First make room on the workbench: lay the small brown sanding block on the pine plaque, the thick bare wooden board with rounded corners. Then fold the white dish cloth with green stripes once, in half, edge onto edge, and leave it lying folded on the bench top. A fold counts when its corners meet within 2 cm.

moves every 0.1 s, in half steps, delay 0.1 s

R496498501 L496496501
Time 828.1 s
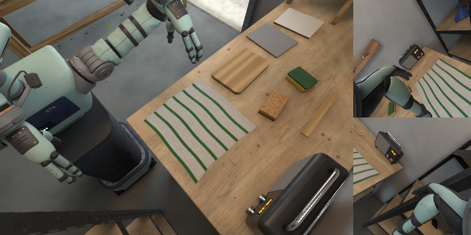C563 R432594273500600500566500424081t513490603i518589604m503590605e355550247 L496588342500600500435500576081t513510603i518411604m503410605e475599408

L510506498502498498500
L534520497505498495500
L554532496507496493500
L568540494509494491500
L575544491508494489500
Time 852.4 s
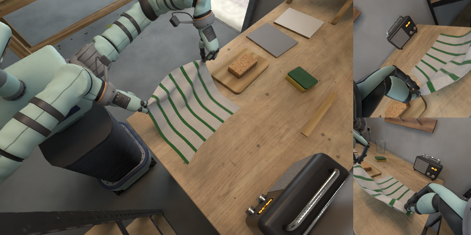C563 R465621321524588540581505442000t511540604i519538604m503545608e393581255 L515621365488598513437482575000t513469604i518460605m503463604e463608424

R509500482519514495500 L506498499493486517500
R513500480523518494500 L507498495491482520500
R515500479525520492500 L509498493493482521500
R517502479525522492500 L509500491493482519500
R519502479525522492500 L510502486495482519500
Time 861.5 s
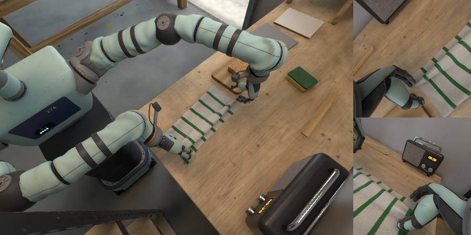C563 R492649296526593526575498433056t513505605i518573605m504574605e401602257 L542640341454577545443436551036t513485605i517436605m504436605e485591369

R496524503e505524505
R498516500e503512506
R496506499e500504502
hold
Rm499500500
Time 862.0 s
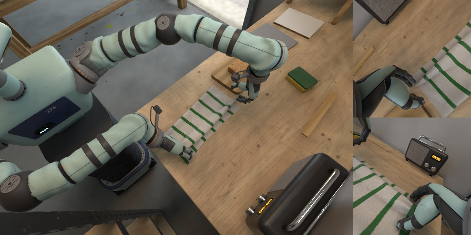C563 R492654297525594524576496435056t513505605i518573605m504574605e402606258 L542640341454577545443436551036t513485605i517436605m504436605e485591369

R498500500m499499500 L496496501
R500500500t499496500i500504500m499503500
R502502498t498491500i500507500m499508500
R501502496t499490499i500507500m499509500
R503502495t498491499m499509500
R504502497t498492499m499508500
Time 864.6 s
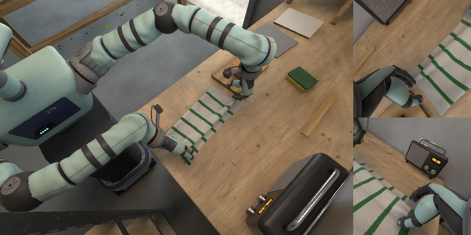C563 R493650296523595522579495438045t513512605i518567606m504572605e402605258 L538641345460582541439443555027t513479604i517440605m504439605e482590384

R487486508t499495500i500499500m500495501e501498504 L483498509
R496494501498498500500t499499500i500498500
R499498496t500504500m500495500
Rt500505500m500495500
Rm500499500
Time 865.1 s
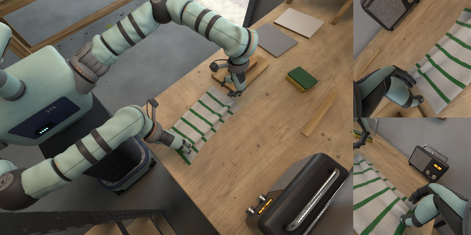C563 R491647297520596518583494444035t512516604i518562605m504565605e401603259 L535642347467588533435453560029t513481605i517440606m504440605e479592396

Rt501510498i500493499m500497499
R489496506496496501500t500501500i500499500m500499500 L489496508495500495500
R476496516492490503500t501508498i500495499m500496499 L477500520485502484500
R468496527489486506500t500496501i500503501m500499501e500502502 L468502527476502477500
R463494534485484508500e503508504 L464500530474502476500e460554585
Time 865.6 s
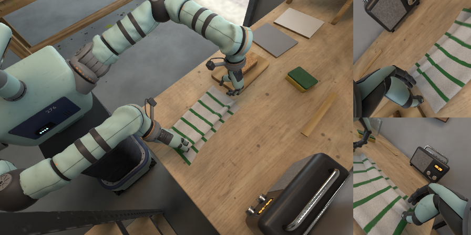C563 R489646299518597516585493447024t513522604i518558605m504561605e401601258 L533642349472592529433460563029t513481605i517440606m504440605e477595403

R461496534485482508500t499495501e503508506 L464502528474502478500
R462500532485482508500e503508506 L465506526474504478500
R468506527489484506500e503508506 L467510525476504477500
R473520522492490503500e505516505 L471516525476502477500
R480526515494494503500e505520505 L476524518481502483500
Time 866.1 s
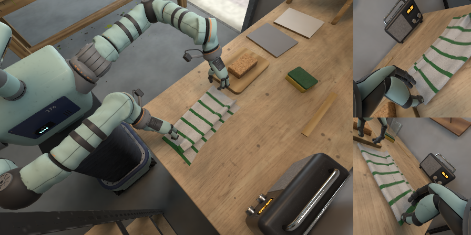C563 R479647308510599505592493463029t513519604i518560606m504561606e402603259 L525645356496600506429493570029t513481605i517440606m504440605e463612425

R489526508e503516504 L484536513489502492500
R494520503e503510506 L489536508
R496514501 L493528505
R496508501 L494514503
L496502501
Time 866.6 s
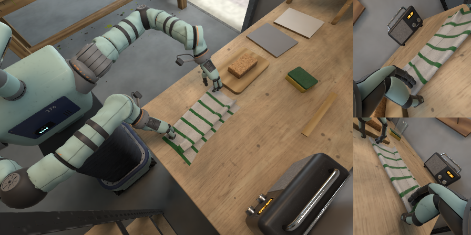C563 R477654310508600503594493465029t513519604i518560606m504561606e402606259 L521654359504600496430506571029t513482605i517440606m504440605e454623431

hold
Rt500499500
hold
Rt500505500i500494500m500494500 Lt500495500i500506500m500505500
R502498498 L500498498
R504498497i500493500m500494500 L501498496t500495500i500507500m500505500
R504498497t500504500i500493500m500494500 L503498495t500495500i500507500m500505500
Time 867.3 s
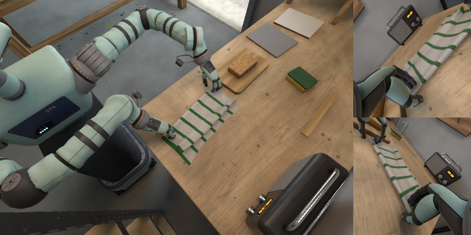C563 R477654310508600503594493465022t513522604i518556606m504557606e402606259 L521654359504600496430506571023t512479605i517444606m504443605e455623431

R502498500t500504500i500494500m500494500 L503498495t500495500i500507500m500505500
R502498500t500504500i500493499m500494499 L503498495t500494500i500507500m500505500
R502498498t500504500i500493499m500494499 L502498498t500494499i500507499m500505500
R504500497t500504500i500494500m500495500 L502498498t500494500i500507499m500505500
R504500497t500505500i500495500m500495500 L501500496t500494500i500507499m500505500
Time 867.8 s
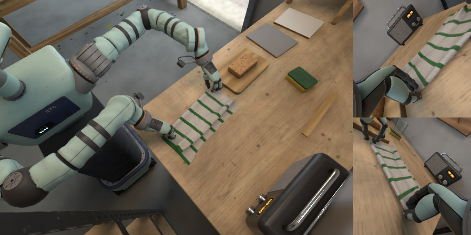C563 R478654309508600503594493465008t513527605i518547605m504549605e402607260 L523655357504600496430506571009t513473605i517453606m504450605e456622430

R502500500t500505500i500494499m500495500 L501502496m500505500
R502502500t500506500i500494498m500495500 L501504496t500493500i500505499m500505500
Rt500506500m500495500 L502504498t500491499m500505500
Rt500507499m500495500 Lt501489499m500506500
Rt500507498m500499499 Li500501499m500502499
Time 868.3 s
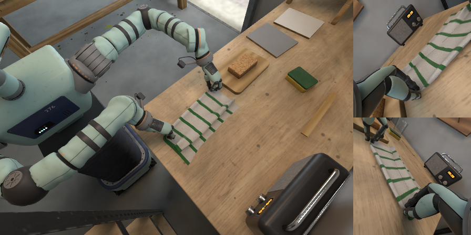C563 R479654309508600503594493465000t513530606i518541605m504542605e403607261 L523654357504600496430506571000t512471606i518459605m504457606e457622429

Rt501516494i499491496m500496497 Lt502484495i499507497m500503498
Rt502523491i498486494m500494497 Lt503475491i498513494m500507496
Rt502525490i497485493m501493497 Lt503470488i497517492m501510495
Rt502524490 Lm501509496
hold
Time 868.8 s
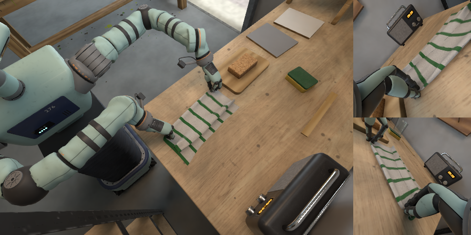C563 R479654309508600503594493465000t513533605i518540605m503540605e403607261 L523654357504600496430506571000t512469606i519459605m503459605e457622429

hold
hold
hold
R500500500 L500502502
R502488500e500504500 L502490500
R502474498502500498500 L502474500
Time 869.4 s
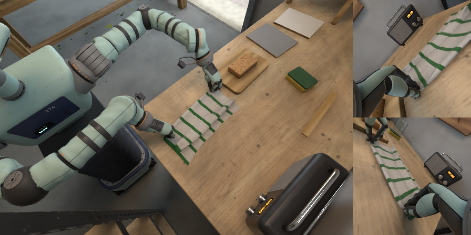C563 R479654309508600503593493465000t513533605i519540605m505540605e403607261 L523654356504600496430506571000t511468606i519459605m503459606e457622429

R499458496503502493500 L502458498498500498500
R499446494507502491500e493464491 L501446494497500496500t504472489
R504440487508502489500e488454488 L505438491497500496500
R510438484510502486500e486452488 L510434486497500496500
R517438481510504484500e487456492 L517436481497500496500
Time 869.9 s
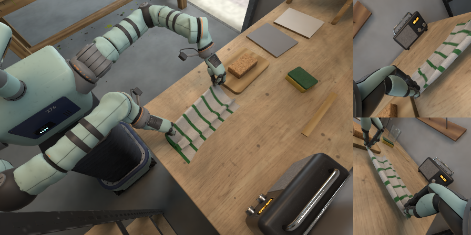C563 R482642307516598508592488463000t513533605i519540605m505540605e401600258 L525642355506600494430508571000t511467606i519459605m503459606e459618428

R521440477510504484500e488470490 L523440478497500496500
R520444475512502484500 L525444476495500495500
R520448475510502486500 L523448476
R519456477508502489500 L519456479497500496500
R515464481506502489500 L516464483
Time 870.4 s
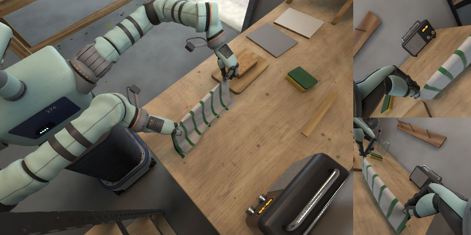C563 R489627301529594517589480459000t513533605i519540605m505540605e397592254 L533627348508599491430512571000t511467606i519460605m503459606e466611421

R512472486 L512470488t504472489
R509478491501500496500 L509476491
R503486495 L503486495500498498500
R498494498
L496496501500500498500
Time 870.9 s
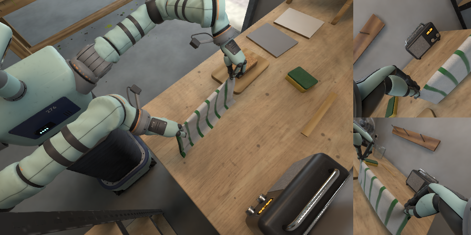C563 R492621298533592519588477458000t513533605i519540605m505540605e397592253 L536621345510599490430514570000t511467606i519460605m503458606e470607417

hold
hold
hold
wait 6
R485500510 L485500510498500498500
R473504520 L473504522m501509495
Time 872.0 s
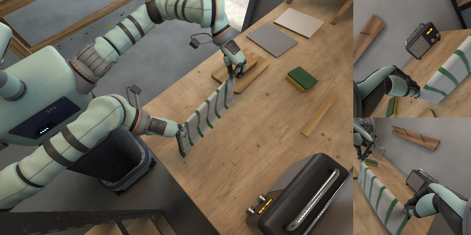C563 R492621298534592519588477458000t513533605i519540605m505540605e397592253 L536622346510599490430514570000t511467606i519460605m503458606e470607418

R464508530e494486499 L462508530495500497500
R459514535502500500500e496484503 L457514535495500495500
R453522537e496488501 L453520539495500495500
R451528540502500500500e499488506 L452528542495500497500
R453536539e500486510 L453536539495502497500
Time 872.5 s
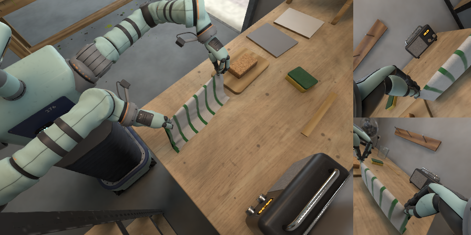C563 R481626307534592520588477458000t513533605i519540605m505540605e395588253 L525627355515598486431521569000t511467606i519460605m505458606e461617427

R457544537502500500500 L455542537495502495500
R460548532 L459548535495500495500
R462550530e510506515 L462550532493500495500
R466552527502500502500e514528510 L466552527493500497500
R471552525e517544504 L471552525495500497500
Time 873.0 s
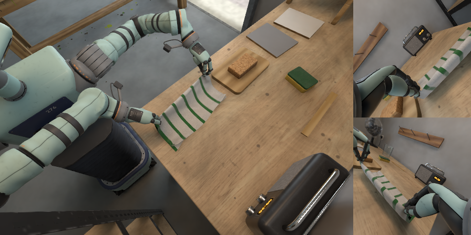C563 R471640317535591521587477457000t513533605i519540605m505540605e396587255 L514640365520596480432528568000t511467606i519460605m505458606e444635434

R475546520e515542506 L475546520497502496500
R478538515e513538506 L478538515498502498500
R482526513e509526507 L482526513
R483520511e507522503 L486518512
R491508505 L491508507
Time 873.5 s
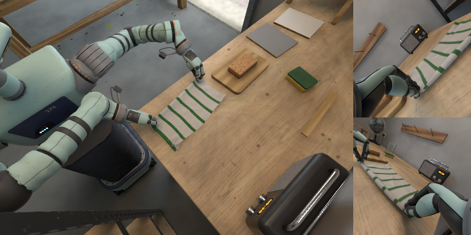C563 R465652322534591522588478457000t513533605i519540605m505540605e399597256 L509652369522595478433531568000t511467606i519460605m505458606e432648434

R496500503
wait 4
L498496500
hold
hold
L498496500
Rt501515494i498493497m498499498 Lt503482493i498507496m499503497
Rt500500498i499507500m499510500 Lt502499498i499493501m499492499
